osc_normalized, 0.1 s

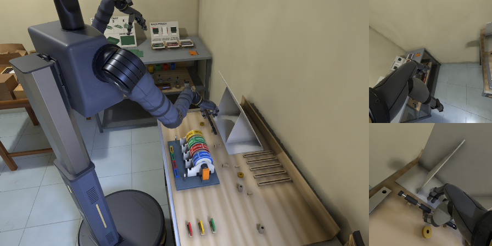R 633 -162 54, 11 -9 -99, 79 -60 14, 37, tips 15 21 124, 24 73 125, 6 73 125, -10 40 66, -21 39 60. L 528 295 481, 0 0 -100, -100 0 0, 96, tips 15 12 123, 21 -106 124, 4 -106 125, -13 -107 122, -28 -104 102. Base. Camera -305 -808 891, 58 53 -62, 67 -75 -1

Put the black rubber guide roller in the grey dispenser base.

[0.000, 0.000, -0.030, 0.000, 0.000, 0.000, 0.22, 0.000, 0.000, 0.000, 0.000, 0.000, 0.000, 0.000, 0.000, 0.000, 0.000, 0.000, 0.000, 0.000, 0.000, 0.000, 0.000, 0.000, 0.000, 0.000, 0.000, 0.000, -1.00, 0.000, 0.000, 0.000, 0.000, 0.000, 0.000, 0.000, 0.000, 0.000, 0.000, 0.000, 0.000, 0.000, 0.000, 0.000, 0.000, 0.000, 0.000]
